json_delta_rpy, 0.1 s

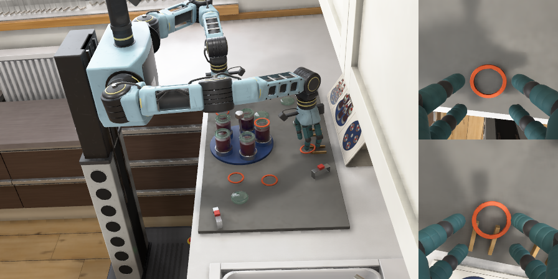R 616 -104 58, 6 -1 -100, -24 97 -3, 45, tips 19 -31 131, 19 31 131, -19 31 131, -19 -30 131. L 328 149 61, 0 0 -100, 14 -99 0, 47, tips 18 32 132, 19 -31 131, -19 -31 131, -19 31 131. Base. Camera 456 -1433 1064, -10 80 -59, 99 5 -9

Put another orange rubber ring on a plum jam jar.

{"right": {"position": {"x": -2.0, "y": 1.5, "z": -2.1}, "rotation": {"roll": 0.1, "pitch": -1.5, "yaw": -2.2}}, "left": {"position": {"x": -0.2, "y": -0.4, "z": 0.1}}}
